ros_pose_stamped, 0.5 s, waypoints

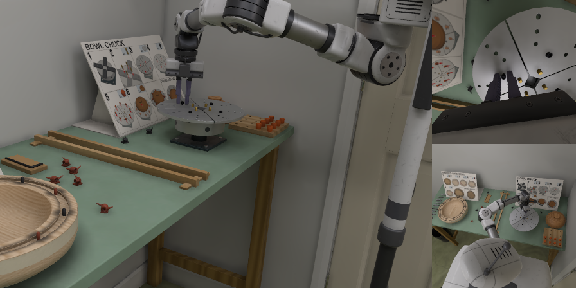R 779 -6 120, 0 1 -100, -87 -49 -1, 14. Base. Camera 92 1239 468, 39 -86 -32, -90 -44 8
pose: {position: {x: 0.7790, y: -0.0057, z: 0.1200}, orientation: {x: -0.862, y: 0.507, z: 0.001, w: 0.004}}
gripper: {position: 0.0145}
base: {forward: 0.0000, left: 0.0000, turn_left: 0.000}

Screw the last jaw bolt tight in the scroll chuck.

pose: {position: {x: 0.7786, y: -0.0051, z: 0.1196}, orientation: {x: -0.861, y: 0.508, z: 0.002, w: 0.003}}
gripper: {position: 0.0005}
base: {forward: -0.0006, left: 0.0003, turn_left: 0.000}
